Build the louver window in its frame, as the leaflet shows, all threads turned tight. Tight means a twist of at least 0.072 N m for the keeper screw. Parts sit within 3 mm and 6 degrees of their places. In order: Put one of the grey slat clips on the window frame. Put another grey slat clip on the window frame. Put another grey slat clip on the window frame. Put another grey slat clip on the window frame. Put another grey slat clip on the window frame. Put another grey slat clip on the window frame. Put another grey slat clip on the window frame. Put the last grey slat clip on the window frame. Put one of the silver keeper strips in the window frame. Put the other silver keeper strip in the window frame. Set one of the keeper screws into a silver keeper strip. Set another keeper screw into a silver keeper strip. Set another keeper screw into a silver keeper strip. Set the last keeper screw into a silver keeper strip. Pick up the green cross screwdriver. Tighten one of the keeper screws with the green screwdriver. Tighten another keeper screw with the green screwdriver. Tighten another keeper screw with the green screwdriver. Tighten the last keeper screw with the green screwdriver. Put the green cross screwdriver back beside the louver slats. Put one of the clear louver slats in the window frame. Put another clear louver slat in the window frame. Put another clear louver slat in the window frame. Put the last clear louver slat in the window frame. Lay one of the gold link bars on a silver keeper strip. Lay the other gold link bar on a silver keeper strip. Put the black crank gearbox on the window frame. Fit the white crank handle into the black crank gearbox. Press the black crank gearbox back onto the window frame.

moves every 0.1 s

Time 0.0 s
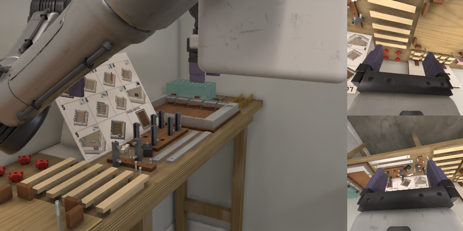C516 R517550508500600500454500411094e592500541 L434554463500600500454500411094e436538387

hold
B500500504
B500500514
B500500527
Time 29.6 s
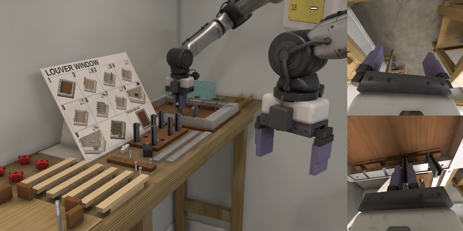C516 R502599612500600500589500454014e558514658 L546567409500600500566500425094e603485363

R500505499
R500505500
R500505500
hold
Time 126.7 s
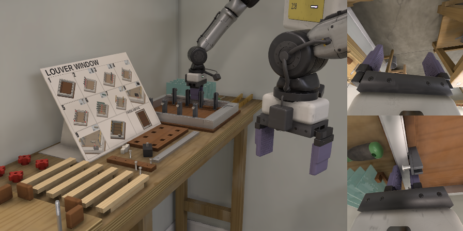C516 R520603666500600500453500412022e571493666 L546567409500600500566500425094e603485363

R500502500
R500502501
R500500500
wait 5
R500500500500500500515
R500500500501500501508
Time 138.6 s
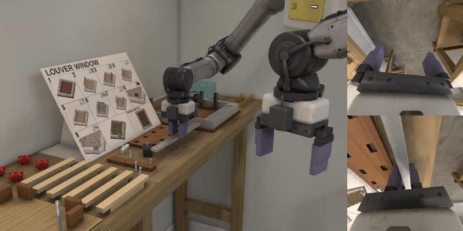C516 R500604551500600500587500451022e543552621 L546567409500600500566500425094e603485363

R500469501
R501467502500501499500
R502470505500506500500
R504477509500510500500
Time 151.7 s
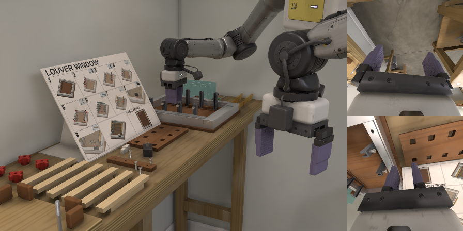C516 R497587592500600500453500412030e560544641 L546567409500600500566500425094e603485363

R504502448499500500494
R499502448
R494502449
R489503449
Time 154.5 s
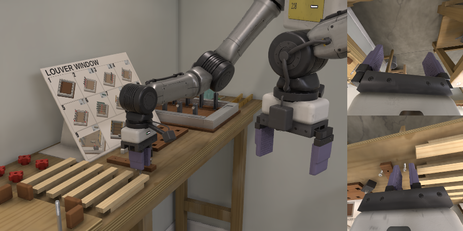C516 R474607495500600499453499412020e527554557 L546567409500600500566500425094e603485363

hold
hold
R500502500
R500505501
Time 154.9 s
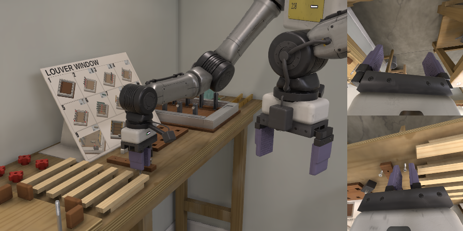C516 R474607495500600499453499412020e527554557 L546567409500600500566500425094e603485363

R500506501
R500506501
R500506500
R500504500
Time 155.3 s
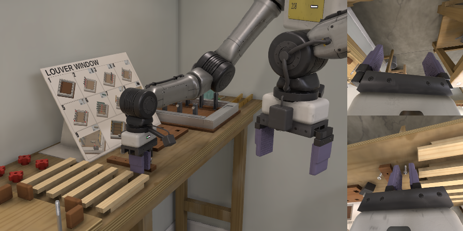C516 R474610496500600499453500412020e528555557 L546567409500600500566500425094e603485363

hold
R499500500
R499500500500500500496
R500500500
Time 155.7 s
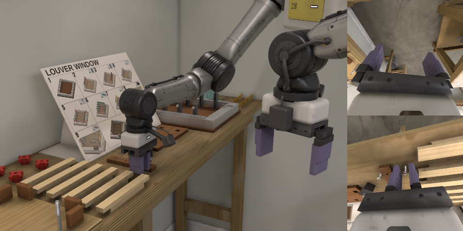C516 R474610496500600499453499412020e528554557 L546567409500600500566500425094e603485363

hold
hold
R500500500500500500496
hold
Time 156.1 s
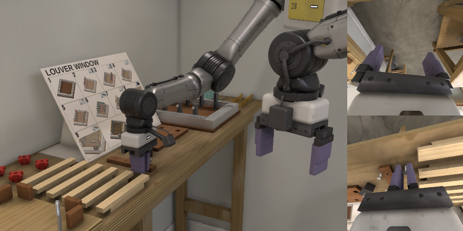C516 R474610496500600499453499412012e528554557 L546567409500600500566500425094e603485363

R500500500500500500497
hold
R500500500500500500497
hold
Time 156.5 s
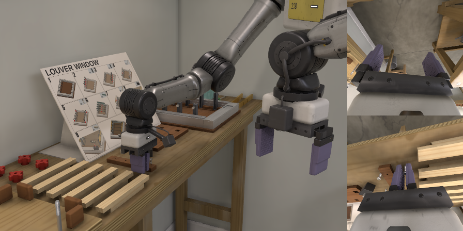C516 R474610496500600499453499412008e528554557 L546567409500600500566500425094e603485363

hold
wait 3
R500493500
R500485500
R500475500e494497507
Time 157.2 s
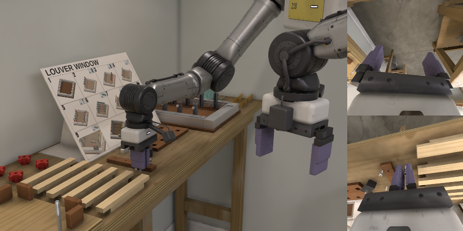C516 R474606496500600499453499412008e527554557 L546567409500600500566500425094e603485363

R501469502
R506468512500498500500
R513473524500497500500
R519484537501496499500
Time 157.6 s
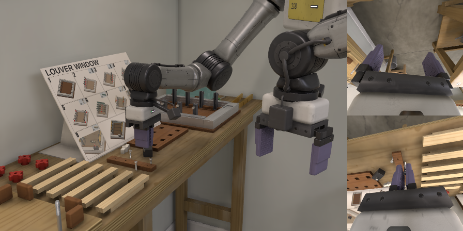C516 R478593502499600499456499410008e527555565 L546567409500600500566500425094e603485363

R521494544501495499500
R522499547500495499500
R523500547500495499500e517508550
R523500548500494500500
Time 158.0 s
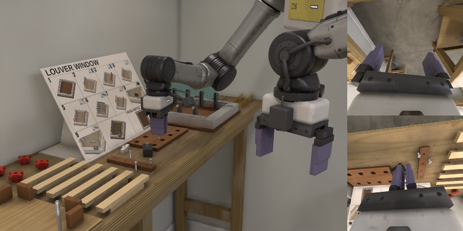C516 R487592522500600499463499407008e533560585 L546567409500600500566500425094e603485363

R522501548500494500500
R521501547500495499500
R521501546501495499500
R520500547501495500500
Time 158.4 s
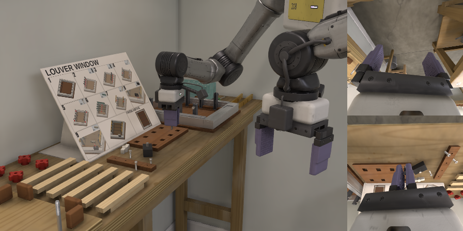C516 R496592542500600500470500405008e542560605 L546567409500600500566500425094e603485363

R521500547500494500500
R522500547500494499500
R521500546500495499500
R520499544500496500500
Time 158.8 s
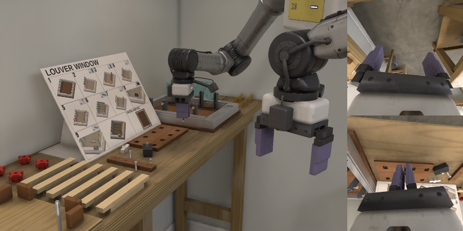C516 R505592562500600499478499402008e553555625 L546567409500600500566500425094e603485363

R519499542500496500500e522475541
R518500539500495500500
R516499537500496500500
R516500534500496499500
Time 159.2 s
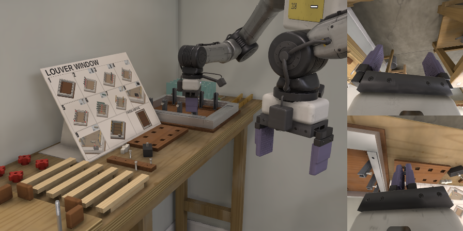C516 R512592578500600499484499401008e562544641 L546567409500600500566500425094e603485363

R515501532501496499500
R513501529501497500500
R512500526500497500500
R511501523500497500500
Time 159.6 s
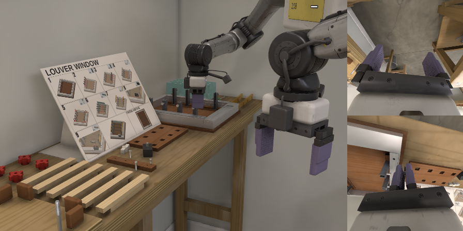C516 R518592591500600500489500401008e569533651 L546567409500600500566500425094e603485363

R510503519500498500500
R507507514
R504511510500499500500
R502513505
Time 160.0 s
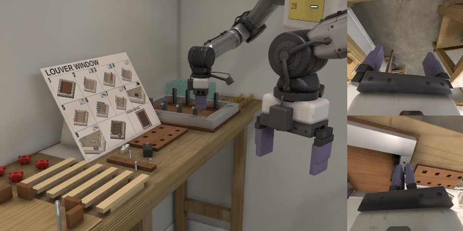C516 R520595596500600500491500400008e572527655 L546567409500600500566500425094e603485363

R501512502
R500510499
R500507500
R500503500
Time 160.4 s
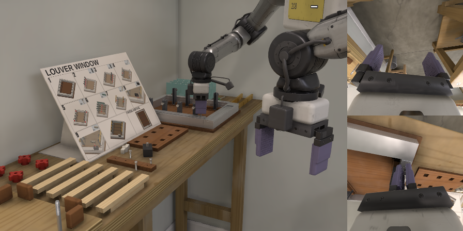C516 R521599596500600500491500400008e573529654 L546567409500600500566500425094e603485363

R500501500
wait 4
R500499500
R500500500
R500501500
R500502500
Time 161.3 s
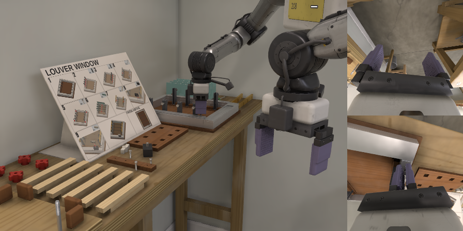C516 R520599596500600500491500400008e573529654 L546567409500600500566500425094e603485363

R500502500
R500503500
R500503500
R500503501
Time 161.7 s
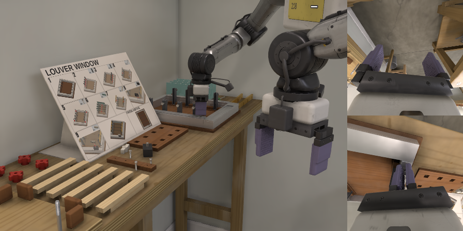C516 R520600596500600500491500400008e573530654 L546567409500600500566500425094e603485363

R500503501
hold
R500502499
hold
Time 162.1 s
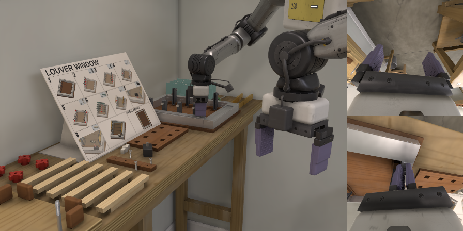C516 R520601597500600500491500400008e573530654 L546567409500600500566500425094e603485363

R500502500
R500502500
R500502500
hold
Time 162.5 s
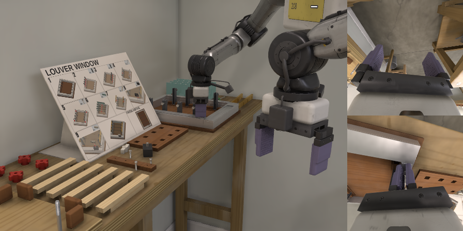C516 R520602596500600500491500400008e573531654 L546567409500600500566500425094e603485363

hold
hold
R500500500500508500500
R500500500500515500500
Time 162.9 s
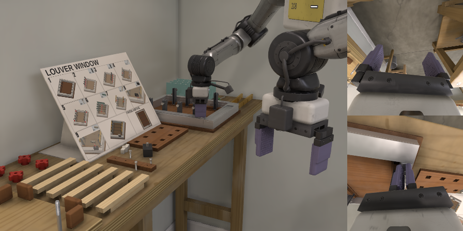C516 R520602596500600500484500401008e573531653 L546567409500600500566500425094e603485363

R500500500500518500500
R500500500500519500500
R500501500500518500500
R500501500500516500507
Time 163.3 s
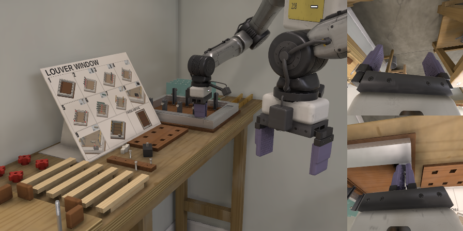C516 R520602596500600500461500408008e575533652 L546567409500600500566500425094e603485363

R500501500500509500500
R500500500500503500500
hold
hold
hold
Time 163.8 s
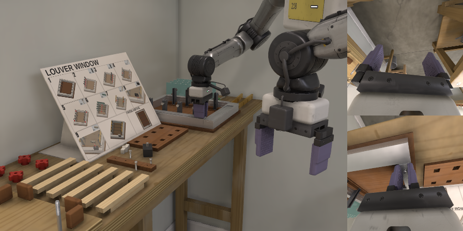C516 R520602596500600500453500412015e576534652 L546567409500600500566500425094e603485363

R499493500
R499484499
R498472499
R497466496
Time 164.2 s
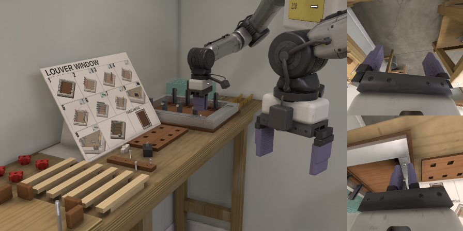C516 R520594596500600500453500412015e575531654 L546567409500600500566500425094e603485363

R489474481
R481487464500500500504
R476497453
R474500453
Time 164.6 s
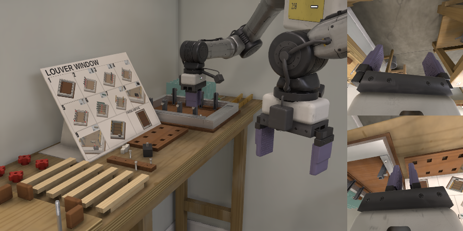C516 R512589581500600500453500412019e567540645 L546567409500600500566500425094e603485363

R474501454500500500497
R474502453
R474503452
R475503452500500500508
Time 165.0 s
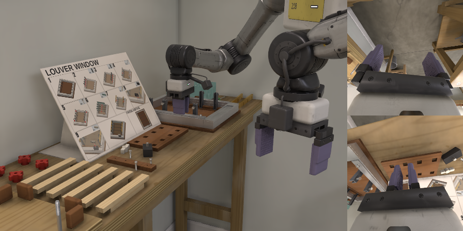C516 R501590561500600500453500412016e553553626 L546567409500600500566500425094e603485363

R475502452
R474501451
R474500452
R474501454e471501457
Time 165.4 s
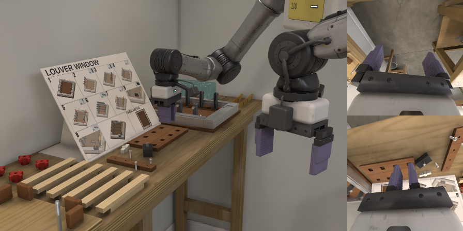C516 R490590540501600500453500412017e540558606 L546567409500600500566500425094e603485363

R475501455
R476501454
R476502454
R475502455499500501505
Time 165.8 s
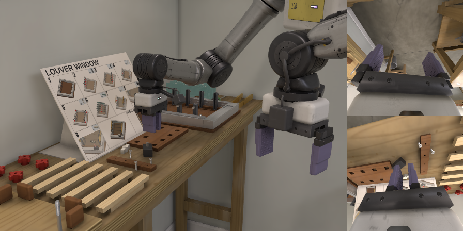C516 R479591520501600500453500412017e530557587 L546567409500600500566500425094e603485363

R476501460
R479501465500500500500
R483508473
R487517481500500501505
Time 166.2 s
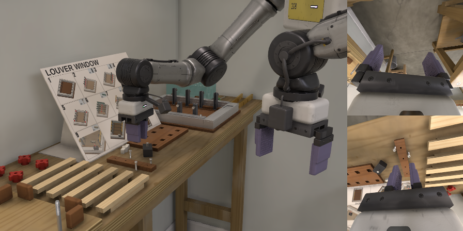C516 R471593507501600500453500412022e523553570 L546567409500600500566500425094e603485363

R495523491500500501497
R499524497
R500522500
R500517500
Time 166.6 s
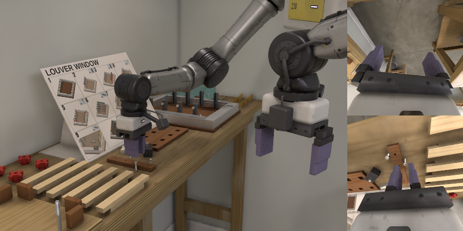C516 R470603505500600500453500412019e524553566 L546567409500600500566500425094e603485363

R500512500
R501509500
hold
hold
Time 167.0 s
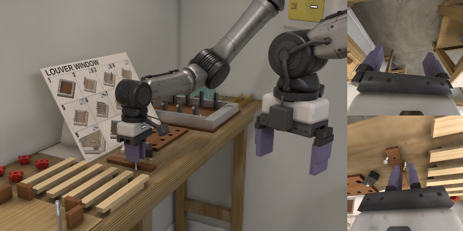C516 R470606505500600500453500412019e525554565 L546567409500600500566500425094e603485363

hold
R499500501
hold
R500503500
R500505500
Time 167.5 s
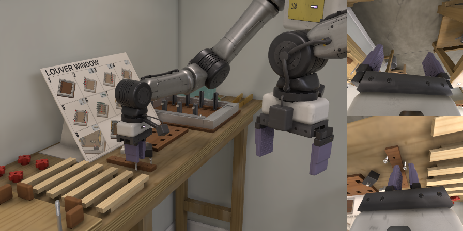C516 R470606505500600500453500412019e525554565 L546567409500600500566500425094e603485363

R500508500
R499508500
R500507500
R500505499
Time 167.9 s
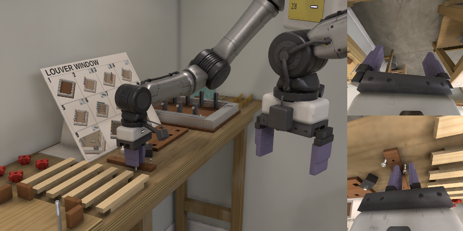C516 R470609505500600500453500412019e525554564 L546567409500600500566500425094e603485363

hold
hold
hold
R500500500500500500496
hold
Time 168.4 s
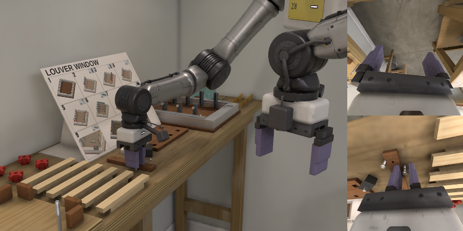C516 R470610505500600500453500412019e525554564 L546567409500600500566500425094e603485363

hold
hold
R500500500500500500496
hold
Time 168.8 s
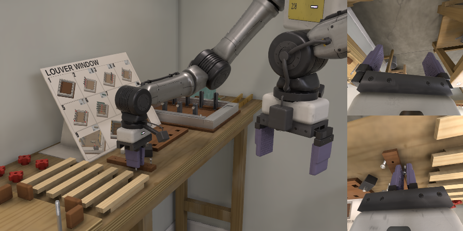C516 R470610505500600500453500412011e525554564 L546567409500600500566500425094e603485363

R500500500500500500497
hold
hold
hold
R500500500500500500497
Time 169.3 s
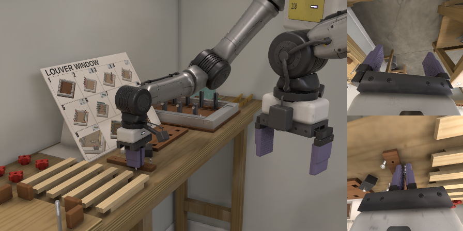C516 R470610505500600500453500412008e525554564 L546567409500600500566500425094e603485363

hold
hold
R500493501
R501484501e496497507
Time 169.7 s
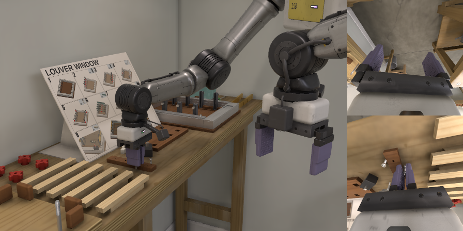C516 R470608505500600500453500412008e525554564 L546567409500600500566500425094e603485363

R501472500
R501463501
R503456504
R507457510
